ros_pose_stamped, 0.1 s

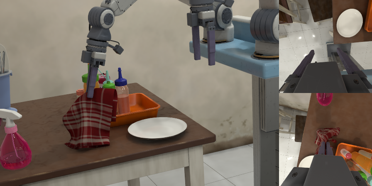R 860 37 917, 28 4 -96, 14 -99 0, 4. L 561 265 1027, 0 0 -100, 0 -100 0, 80. Camera 1149 1455 1316, -29 -92 -28, -94 33 -8
right_pose: {position: {x: 0.8604, y: 0.0373, z: 0.9173}, orientation: {x: -0.988, y: -0.069, z: -0.141, w: 0.008}}
right_gripper: {position: 0.0038}
left_pose: {position: {x: 0.5609, y: 0.2648, z: 1.0266}, orientation: {x: 1.000, y: 0.000, z: 0.000, w: 0.000}}
left_gripper: {position: 0.0800}

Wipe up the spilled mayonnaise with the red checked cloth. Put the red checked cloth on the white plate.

right_pose: {position: {x: 0.8605, y: 0.0373, z: 0.9172}, orientation: {x: -0.987, y: -0.069, z: -0.142, w: 0.008}}
right_gripper: {position: 0.0000}
left_pose: {position: {x: 0.5609, y: 0.2649, z: 1.0265}, orientation: {x: 1.000, y: 0.000, z: 0.000, w: 0.000}}
